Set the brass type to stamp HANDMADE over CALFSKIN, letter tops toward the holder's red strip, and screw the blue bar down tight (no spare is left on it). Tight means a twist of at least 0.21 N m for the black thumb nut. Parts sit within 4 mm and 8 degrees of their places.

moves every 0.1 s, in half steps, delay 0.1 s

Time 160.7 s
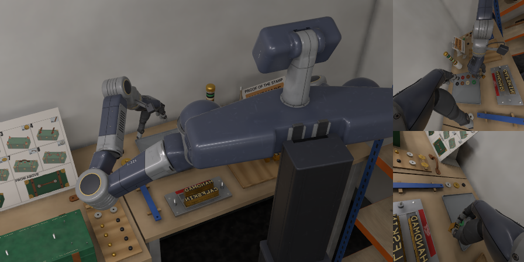C542 R495813561500600499412500547003t515535624i516560625m506545563r490542556l478542551e595741569 L462761548500600500440500420096t515512623i521394624m504394625r487393622l472396602e436740458

R446506402500578500500e375544427
R461506397502568501500e383530424
R481512406503552499500e412522430
R498530440501532498500e450520450
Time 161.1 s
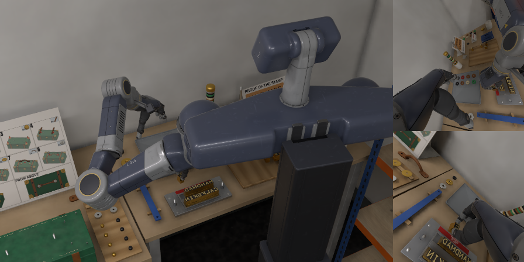C542 R484814541499600499446500584003t515534624i516560625m506545562r490543556l478542551e572751555 L461762547500600500440500420096t515512623i521394624m504394625r487393622l472396602e436740458

R508544471500514500500e481518470
R511544493
R509534499
R504516499500500500500
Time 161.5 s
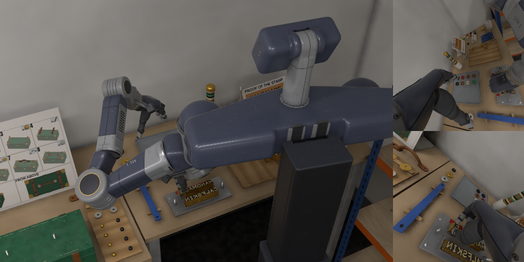C542 R485823535500600500455500589003t515534624i516560625m506545562r490543556l478542551e566756547 L462761548500600500440500420096t515512623i521394624m504394625r487393622l472396602e436740459

hold
hold
hold
hold
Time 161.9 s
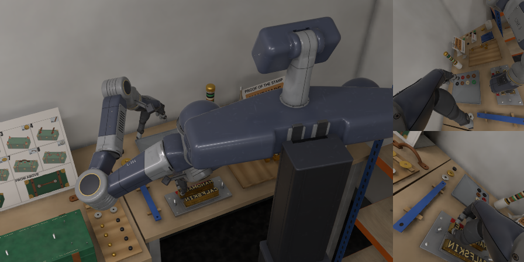C542 R485824535500600500455500589003t515534624i516560625m506545562r490543556l478542551e566756547 L462761547500600500440500420096t515512623i521394624m504394625r487393622l472396602e436740458

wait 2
R504500499502500501500
R509500499506502500500
R511502500506502500500
R508504501
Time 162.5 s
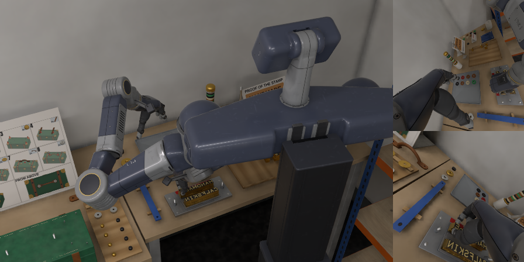C542 R486825535500600501456499590003t515534624i516560625m506545562r490543556l478542551e566757547 L462761547500600500440500420096t515512623i521394624m504394625r487393622l472396602e436740458

R504508501
R503510499
R503508499
hold
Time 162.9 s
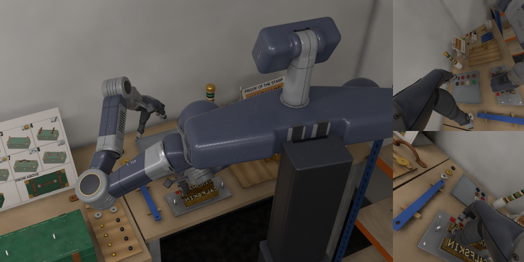C542 R486826535500600503456497590003t515534624i516560625m506545562r490543556l478542551e567758546 L462761548500600500440500420096t515512623i521394624m504394625r487393622l472396602e436740458

hold
hold
Lm500502500
Li498500500m500519499r500511501l500502501
Li496500500m500544485r500542494l502524507
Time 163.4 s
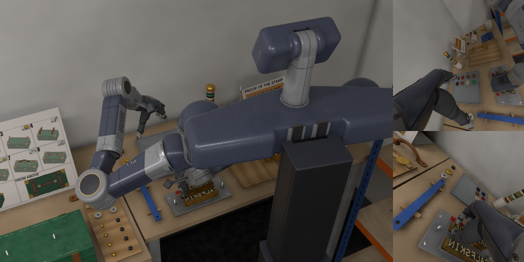C542 R486827536500600503456497590003t515534624i516560625m506545562r490543556l478542551e567758546 L462761547500600500440500420096t515512623i521394624m504395625r487393622l472396602e436740458

Li495500500m502556462r502564467l506554496
Lm502543456r503553448l507562468
Li498500500m502519468r502525453l504539454
Lm501505486l501512464
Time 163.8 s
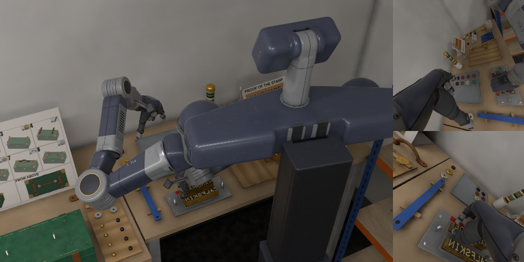C542 R486827536500600503456497590003t515534624i516560625m506545562r490543556l478542551e567758546 L462761547500600500440500420072t515512623i516396624m506455586r490460582l478458588e436740458

Lm500501494l501500485
Rt501513496 Lt500499500i499501500m500500495r500500497l501500494
R503500499t501506498i501494498 Lt500491501i499509501
Rt500499500i500501500 Lt500488501i500511501
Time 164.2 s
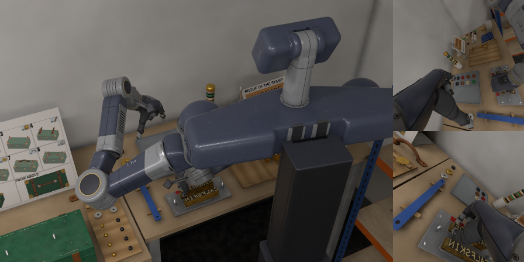C542 R486827536500600503456497590003t515534624i516560625m506545562r490543556l478542551e567758546 L462761547500600500440500420070t515511623i515396624m506457575r490460567l479461561e436740458

Rt500498500i500502500 Lt500485501i500515501
Rt500497500i500503500 Lt500487500i500513500
Lt500487500i500513500
Lt500486500i500512500
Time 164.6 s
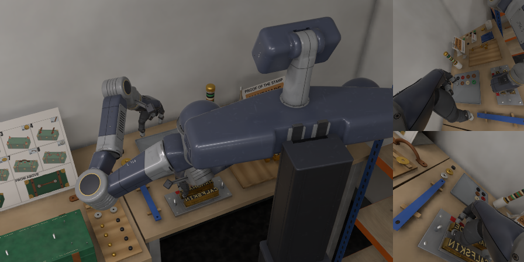C542 R486827536500600503456497590007t515532624i516563625m506545562r490543556l478542551e567758546 L462761547500600500440500420045t515494624i515414625m506456574r490460566l479461560e436740458

Rt500498500m500499504r500500503l500498503 Lt500487500i500512500
Ri499501500r500499503 Lt500489500i500510500
Rm500499507r500498507l501498506 Li500505500
Rm500500504r500499504l501500504 Lt500499500i500503500
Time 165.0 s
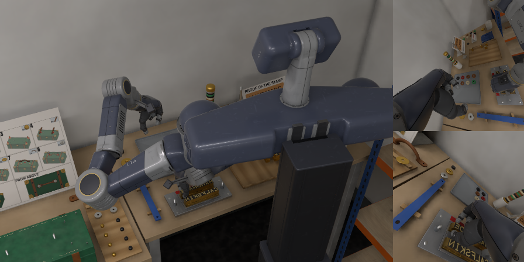C542 R486827536500600503456497590009t515530624i515564625m506544566r490542558l478540553e567758546 L462761547500600500440500420023t515480624i515427625m506456574r490460566l479461560e436740458

Rl501500503 Lt500502500i500501500
Rm500500502r500500502l500500502 Lt500492498i501511498m500500499r500499499l500500498
Rm500500502 Lt500498500i500501500m500500501r500499500l500500499
Rm500500502r500500502l500500502 Lt501490498i501509498m500500499r500499499l500500499
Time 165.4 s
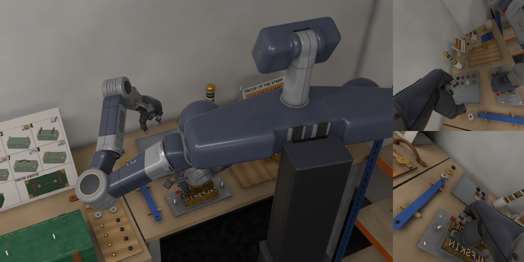C542 R486827536500600503456497590010t515529624i515565625m506543570r490541563l478540557e567758546 L462761547500600500440500420017t515476624i516433625m506457574r490460566l479461559e436740458

Rm500500502r500500502 Lt500503501i499495501m500500501r500500501l500500501
R503498499m500500502r500500502
R503482499m500500502 L498510499500502500500
R503458499496500499500m500500502r500499501l501499501 L490530503500506500500
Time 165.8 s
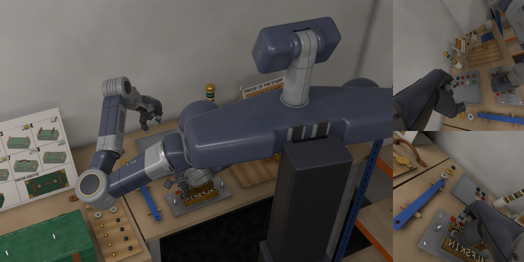C542 R487827535500600503456497590010t515529624i515565625m507543572r490541565l478540559e567758546 L462762548500600500440500420018t515476624i515430625m506457574r490460566l478461560e436740458

R493436491495480496500m500500502e501470528 L483556505500512500500
R481424476499448497500e505458540 L478582507500518500500
R469434461500424500500e509458539 L474602508502524501500
R459460449500412500500e504464529 L474612508502530501500
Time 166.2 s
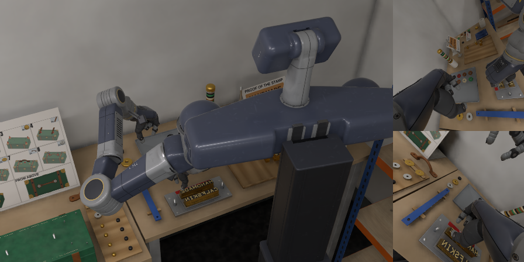C542 R483813532501600501435500576010t515529624i515565625m507543574r490540566l479539560e567752551 L457776549501600500432500427020t515477624i515429625m506457575r490460567l478461560e439746459

R454484445498406499500e495466519 L474616508499532502500
R453498443498404499500e487466512 L471616509499534502500
R457510448497412501500e478470503 L476602508502530501500
R462520457497426501500e473478492 L483580505502520501500
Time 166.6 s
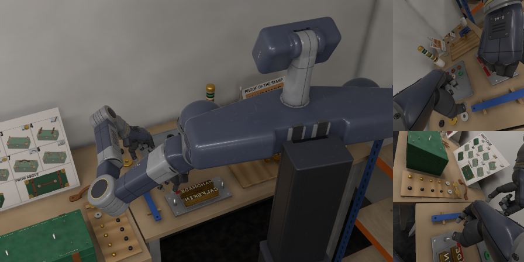C542 R473810520501600501401501516010t515529624i515565625m507543574r490540566l479539560e566744556 L451802551501600499416500446020t515477624i515429625m506457575r490460567l478461560e442753465

R467524463499434502500 L487566502501516503500
R474534467499440502500 L489562502501514503500
R483552477497448501500 L490562503502510501500
R490556486497464501500 L496556501500506500500e506508524
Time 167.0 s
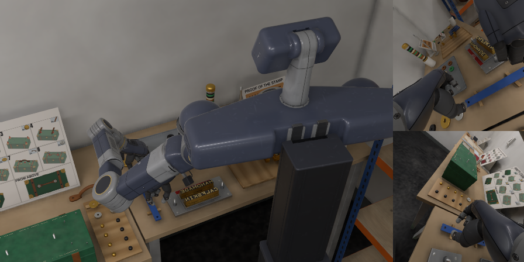C542 R466817513501600501405501468010t515529624i515565625m507543574r490540566l479539560e560742552 L447817552500600500410500456020t515477624i515429625m506457575r490460567l478461560e443756471

R498546493499484502500 L500542500e505504517
R503528497 L502524501
R504512499
L503500497
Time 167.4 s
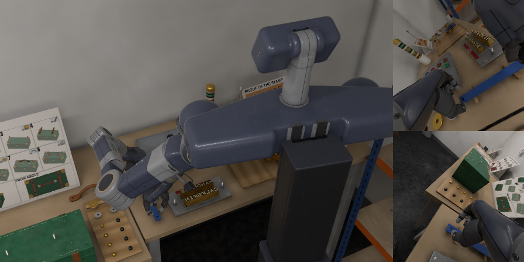C542 R465826512500600500409501458010t515529624i515565625m507543574r490540566l479539560e558748546 L447826553501600500410500457020t515477624i515429625m506457575r490460567l478461560e445758474

hold
L503498499
hold
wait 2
R503504497t500494500i500505500 L500504500501500503500
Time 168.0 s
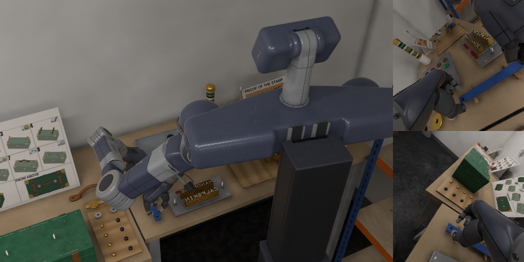C542 R466826512500600500409500458010t515529624i515565625m507543574r490540566l479539560e558748546 L447826553500600500410500457020t515477624i515429625m506457575r490460567l478461560e445758474

R503510497499500502500t500493500i500506500 L500512500
R503516497 L503516499
R503516499 L503516499
R503518499 L503518499
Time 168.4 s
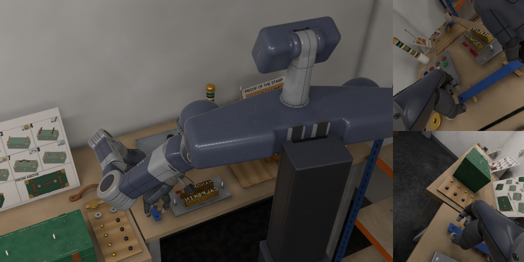C542 R466829512500600500409500458019t515523624i515570625m507543574r490540566l479539560e558750545 L446828553500600500410500457020t515477624i515429625m506457575r490460567l478461560e446759475

R503518499 L503518499
R503516499 L501514498
R503510499 L501510498
hold
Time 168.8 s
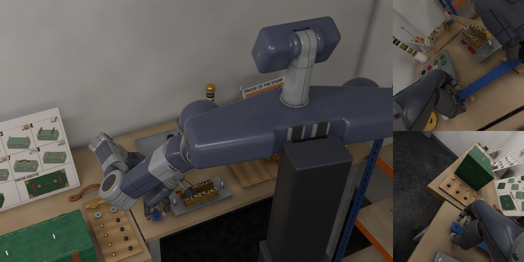C542 R466832512500600500409500458019t515523624i515571625m507543574r490540566l479539560e558752543 L446832553500600500410500457020t515477624i515429625m506457575r490460567l478461560e447760476

R503500499 L503500499
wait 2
Rt500504500i500496500 Lt500495500i500504500
Rt500505500i500495500 Lt500494500i500505500
Ri500495500 Li500505500
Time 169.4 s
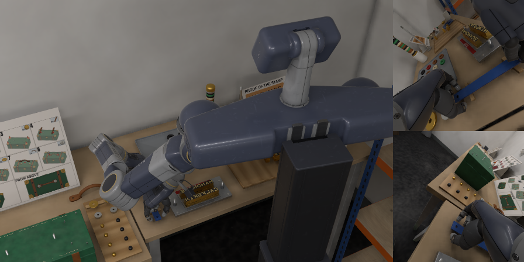C542 R465833512500600500409500458019t515523624i515570625m507543574r490540566l479539560e558752543 L446833553499600500410500457019t515477624i515429625m506457575r490460567l478461560e447761476

Rt500504500i500495500 Lt500495500i500505500
Rt500503500i500495500 Lt500496500i500505500
Rt500503500i500495500 Lt500496500i500506500
Rt500501500 Lt500500499i500502500
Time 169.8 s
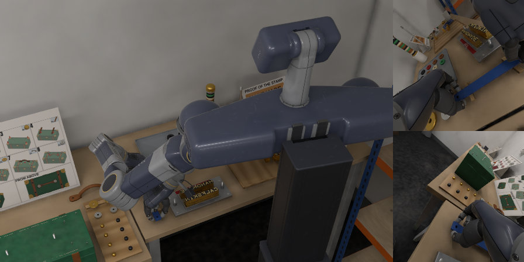C542 R465833512500600500409500458010t515528624i515564626m507543574r490540566l479539560e558752543 L446833553499600500410500457010t515470625i515435626m506457575r490460567l478461560e447761476

Rt501504499i501494498l500500499 Lt500494498i501507498m500500499r500500499l501500499
Rt501511497i502489496m500500497r500500497l500500498 Lt501488496i502512496m500500497r500500497l501500497
Rt501516496i502485495l501500497 Lt501483495i502515494
Ri502487496m500500497r500500497 Li502514495m500500497r500500497
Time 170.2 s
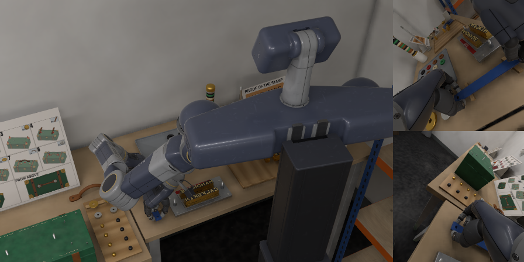C542 R465833512500600500409500458009t515529624i516562625m507543574r490540565l479539559e558752543 L446833553499600500410500457008t515470624i515437625m506457574r490460566l479461559e447761476

Rt501516495i502486495m500500497r500500497l501501497 Li502514495m500500497r500500497l501499497
Rm500500497r500500497 Lm500500497
Rm500500497r500500497l500500498 Lm500500497r500500497
R503494497m500500497r500500497l500500498 L503494499m500500497r500500497l500500498
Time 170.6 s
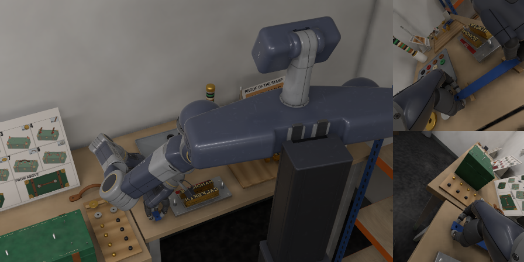C542 R465833512500600500409500458007t515530624i515562625m507543570r490540561l479540555e558752543 L446833553499600500410500457008t515470624i515438625m506456570r490460562l479460555e447761476

R505478498500498500500 L503476499
R506458500501494498500m500500497r500501497l500501498e501476522 L499458497500496500500m500500497r500499497l500500498
R518444504501480498500e508474531 L493444491500482500500e488486468
R529438508500468500500m500500497l500501498e519480535 L486440484501468498500m500500497r500499498l500499498
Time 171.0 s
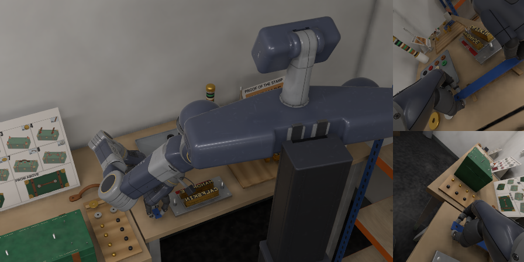C542 R466829512500600500410500456007t515530624i515562625m507544566r490540558l479540553e558750545 L446828553499600500410500456008t515470624i515438625m506456567r490460559l479460553e446760474

R536442511500462500500 L485442477501460498500
R538450514500460500500m500501498r500501499l500501499 L488450474500460500500
R535456515498460499500 L491456473498460499500m500499498r500499499l500499499
R535458515498460499500 L493460472498460499500
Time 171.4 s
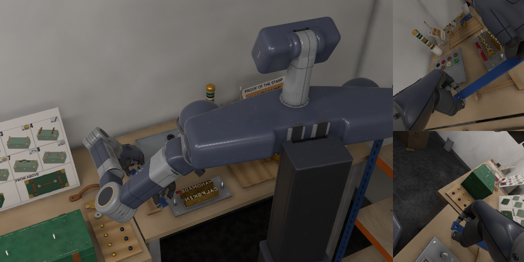C542 R473817515500600501425500434008t515530624i515562625m507544564r490541557l478541551e563747552 L443816549500600500425500434008t515470624i515438625m506456564r490459557l478459551e447759462

R534462517500460500500t502514496r499502499 L496462471500462500500e522502446
R534464519501460498500 L499464468500462500500r499498499e523502447
R534466519501460498500 L501466467500460500500e530504447
R532468518501462498500 L504468465500462500500
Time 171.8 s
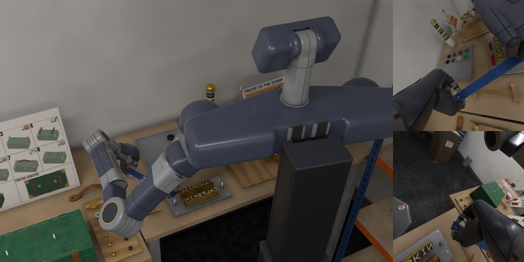C542 R479808519500600500448500415008t515530624i515562625m507545563r490543556l478541551e565744555 L441808542500600500448500415008t515470624i515438625m506455562r490458556l478458551e452760450

R524474515500470500500 L506474472500472500500
R517484511498480499500 L505480485501482503500e533526491
R514490509499484497500 L505484491501486503500e574578535
R512488507501486498500 L505488485498484499500e599596561
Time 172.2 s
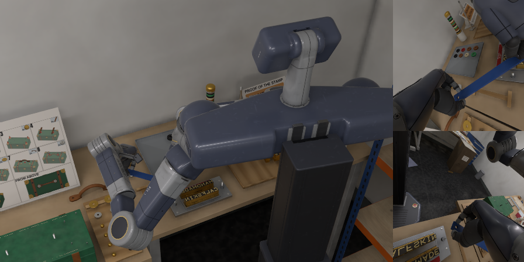C542 R484803522500600500469500405008t515530624i515562625m507545563r490543556l478541551e565742556 L442803537500600501468501405008t515469624i515438625m506455562r490457556l478458550e459763442

R512486507500484500500 L505490481498484499500e587572559
R519482511500476500500 L509482474498478499500e587558559
R526474516500466500500 L515474463498468499500e600552566
R527470518500462500500 L521472459498462499500e605540568
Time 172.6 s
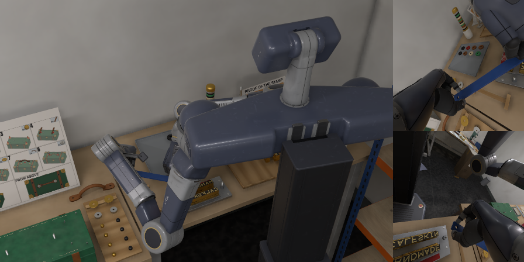C542 R487800525500600500483500402008t515530624i515562625m507545563r490543556l478541551e564740556 L443800533500600501482501402008t515469624i515438625m506455562r490457556l478458550e480780455

R529470521501462498500 L526472458497460501500e598526563
R530474522501460498500 L532472458497460501500e593516559
R530474522500460500500 L538472459498460499500
R533474520500460500500 L546474461498462499500
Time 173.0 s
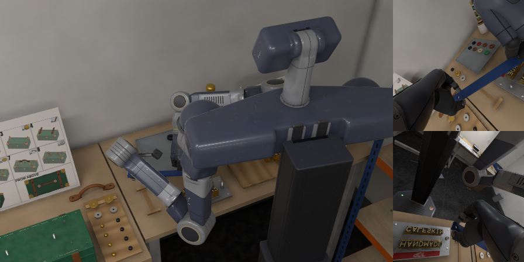C542 R493794530500600500512500401008t515530624i515562625m507545563r490543556l478541551e561735557 L448794524500600501512501401008t515469624i515438625m506455562r490457556l478458550e503787470

R539476522501462498500e497476508 L555476465499462502500e603484545
R553484525501468498500 L569484478500468500500e619470530
R566492528502474501500 L582494491498476499500e631454509
R573514533500484500500 L582514508498486499500e633440486
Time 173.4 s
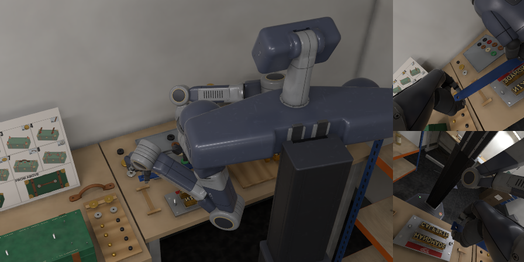C542 R501790535501600500539500408008t515530624i515562625m507545563r490543556l478541551e562731559 L459789518500600501539501408008t515469624i515438625m506455562r490457556l478458550e527783480

R573536535 L576534525
R562552535 L563552531497500501500
R548566532 L551566531
R537576526 L537576526
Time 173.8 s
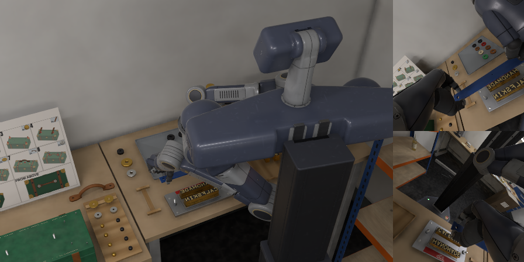C542 R516796543500600500545500411008t515530624i515562625m507545563r490543556l478541551e574735565 L475796522500600500545500411008t515469624i515438625m506455562r490457556l478458550e553769476

R527580518e518530496 L527580520e532466488
R517578511e505526491 L517578511e517482495
R510572508e497526486 L511572506e504494495
R506558502e493522485 L506558502e498502495
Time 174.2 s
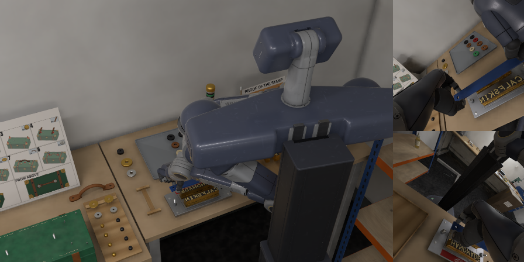C542 R522813547501600500545499411008t515530624i515562625m507545563r490543556l478541551e578742564 L481813527500600499545499411008t515469624i515438625m506455562r490457556l478458550e561761472

R503542499 L501542498e495504496
R501522498 L499524497
R501508498
R501500498
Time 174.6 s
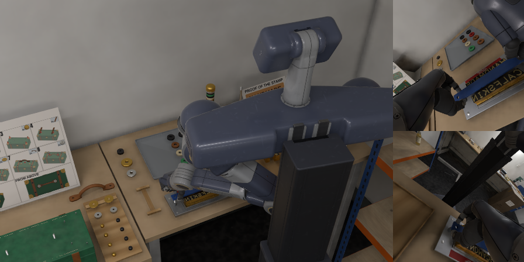C542 R522823548501600500545499411008t515530624i515562625m507545563r490543556l478541551e576746561 L482823528500600500545500411008t515469624i515438625m506455562r490457556l478458550e560761471

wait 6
L501500498
hold
hold
hold
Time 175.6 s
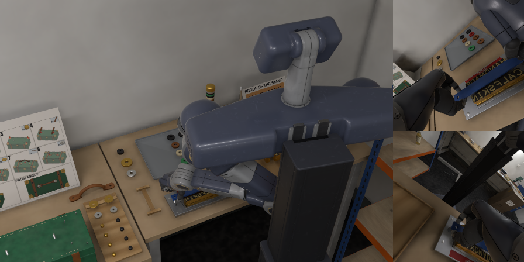C542 R522823548501600500545499411008t515530624i515562625m507545563r490543556l478541551e576746561 L482824528500600500545500411008t515469624i515438625m506455562r490457556l478458550e560762471

R503500499 L501500498
R503504499 L501504496
R503504499 L501504496
R503504499 L501502498
L501502498
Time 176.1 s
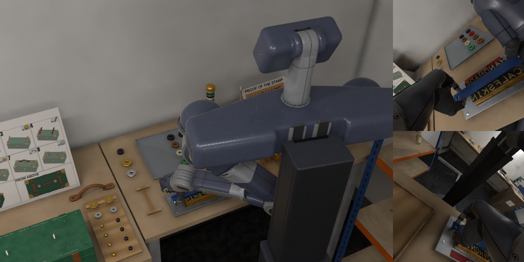C542 R522824548501600500545499411008t515530624i515562625m507545563r490543556l478541551e576746561 L482824528500600500545500411008t515469624i515438625m506455562r490457556l478458550e560762471

R501502498 L501502498
R501502498 L501502498
L501502498
R503502499 L501502498
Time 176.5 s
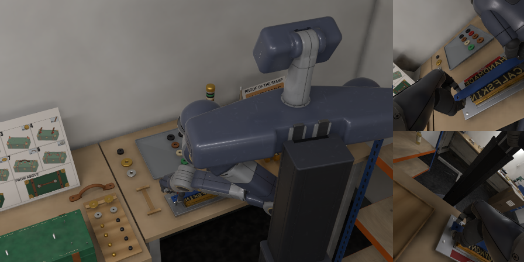C542 R522825548501600500545499411008t515530624i515562625m507545563r490543556l478541551e576747560 L482825528500600500545500411008t515469624i515438625m506455562r490457556l478458550e560762471

L501502498
R503502499 L501502498
R503504499 L501502498
R503506499 L501506498
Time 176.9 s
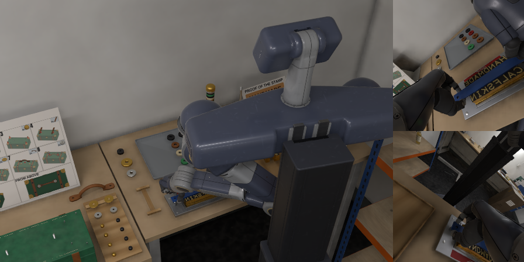C542 R522826548501600500545500411008t515530624i515562625m507545563r490543556l478541551e576747560 L482826527500600500545500411008t515469624i515438625m506455562r490457556l478458550e560762471

R503506499 L501508498
R503508499 L501508498
R503510499 L501508498
R503510499 L501508498
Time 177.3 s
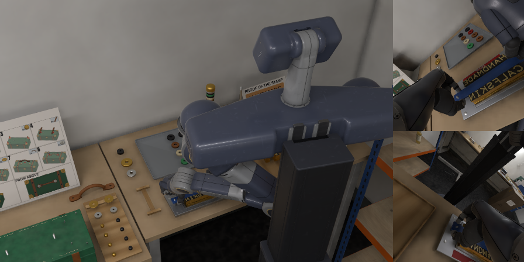C542 R522827548501600500545500411008t515530624i515562625m507545563r490543556l478541551e575747559 L482828527500600500545500411008t515469624i515438625m506455562r490457556l478458550e559762471

R503508499 L501508498
hold
R503502499
hold
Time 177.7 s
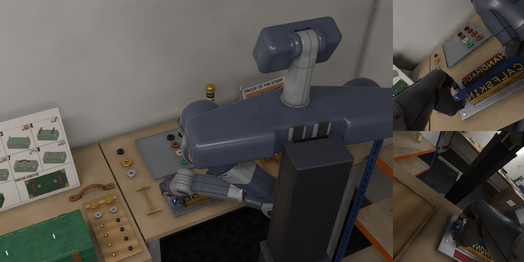C542 R522829548501600500545500411008t515530624i515562625m507545563r490543556l478541551e574748559 L482829528500600500545500411008t515469624i515438625m506455562r490457556l478458550e559763470

hold
Rt502513496i502488496 Lt501486496i502512497
Rt501505499i501495499 Lt501494499i501505499
Rt500499500i500501500 Lt500501500i500499500
Rt500498500i500502500 Lt500502500i500499500
Rt500497500i500503500 Lt500503500i500497500
Rt500496500i500504500 Lt500504500i500496500
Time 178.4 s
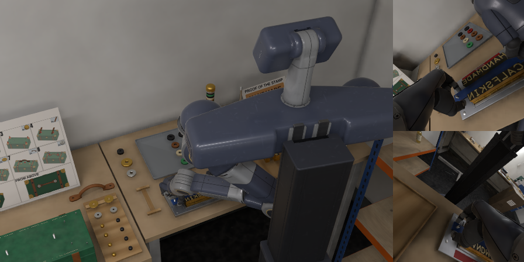C542 R523829548501600500545500411011t515528624i515564625m507545563r490543556l478541551e574748559 L482829527500600500545500411011t515472624i515436625m506455562r490457556l478458550e559763470

Rt501494500i500507500m500500503r500499504l500500502 Lt500506500i500493500m500501504r500502504l500501503
Rm500499506l500499503 Lm500501506r500501503
Rt500497500m499500507r500498507l501498506 Lr500502507l501502506
Ri500502500m499500506l501498505 Lm500500506r500500504l501501503
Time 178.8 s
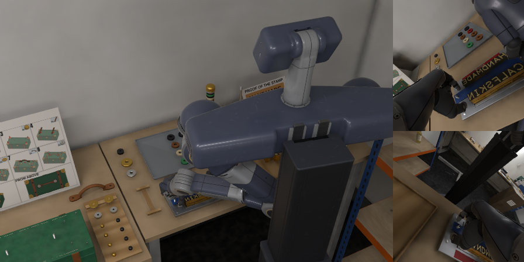C542 R523829548501600500545500411020t515522624i515571625m507544567r490542559l478541553e574748559 L482829527500600500545500411019t515477624i515429626m506456567r490458559l478459553e559763470

R501498498m499500505r500500504l500500503 Lt500501500m500500506r500500504
Rm500499504r500500502l500500502 Lm500500505r500500502l500500502
R501496498m500500502r500500502l500500502 L503498499r500500502
R501480498501500503500m500500502 L503480499r500500502
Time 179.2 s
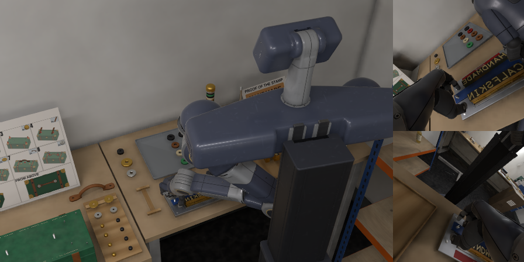C542 R523829548501600500545499411021t515522624i515572625m506543573r490541564l478540558e574748559 L482829527500600500545500411021t515478624i515428626m506456573r490459563l478460557e559763470

R502456501 L501458498502500501500m500500501l500500502e508492507
R514444516502512501500m500500501r500499501 L492436499r500501501e503498514
R528442535500528500500 L482418504r500501501e491512518
R544460561498552499500 L465406509l501500501e466536524
